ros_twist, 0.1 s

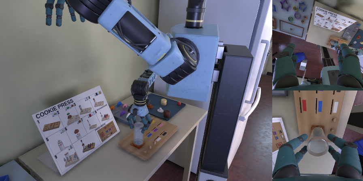R 261 -49 137, 0 0 -100, -97 25 0, 50, tips 19 -33 131, 19 33 131, -19 34 131, -19 -33 131. L 449 195 669, 0 0 -100, 0 -100 0, 112, tips 19 66 131, 19 -66 131, -19 -66 131, -19 66 131. Base. Camera -3 807 745, 29 -86 -41, -94 -33 2

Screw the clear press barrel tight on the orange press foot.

right_twist: {linear: {x: 0.000, y: 0.000, z: 0.000}, angular: {x: 0.00, y: 0.00, z: 0.00}}
right_gripper: {position: 0.050}
right_thumb: {thumb_x: 0.000, thumb_y: 0.000, thumb_z: 0.000}
right_index: {index_x: 0.000, index_y: 0.000, index_z: 0.000}
right_middle: {middle_x: 0.000, middle_y: 0.000, middle_z: 0.000}
right_ring: {ring_x: 0.000, ring_y: 0.000, ring_z: 0.000}
left_twist: {linear: {x: 0.000, y: 0.000, z: 0.000}, angular: {x: 0.00, y: 0.00, z: 0.00}}
left_gripper: {position: 0.112}
left_thumb: {thumb_x: 0.000, thumb_y: 0.000, thumb_z: 0.000}
left_index: {index_x: 0.000, index_y: 0.000, index_z: 0.000}
left_middle: {middle_x: 0.000, middle_y: 0.000, middle_z: 0.000}
left_ring: {ring_x: 0.000, ring_y: 0.000, ring_z: 0.000}
cmd_vel: {linear: {x: 0.000, y: 0.000}, angular: {z: 0.00}}
